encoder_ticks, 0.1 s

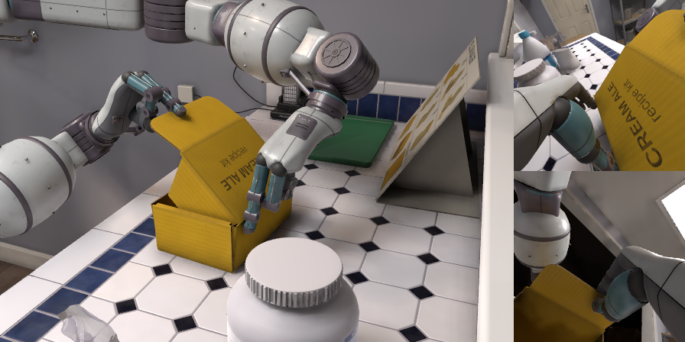R joints 70 16 -81 112 -72 -95 77, 675 101 213, 97 -21 -11, 11 -5 99, 0, tips 21 47 152, 25 64 155, 9 55 79. L joints 107 21 -93 44 130 -84 -70, 850 96 83, -24 1 -97, 7 100 0, 74, tips 21 7 153, 21 -120 155, 9 -54 92. Torso joints 488. Base. Camera 1149 -580 474, -39 82 -41, 90 43 0
2839,2227,1124,3317,1231,969,2921,0,21,47,152,25,64,155,9,55,79,3268,2286,993,2553,3522,1094,1251,74,21,7,153,21,-120,155,9,-54,92,488,0,0,2048

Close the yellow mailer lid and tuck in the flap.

2840,2234,1111,3303,1196,977,2956,0,24,67,145,29,43,146,9,55,79,3267,2295,994,2566,3521,1102,1260,76,22,7,153,22,-126,154,9,-54,92,488,0,0,2048
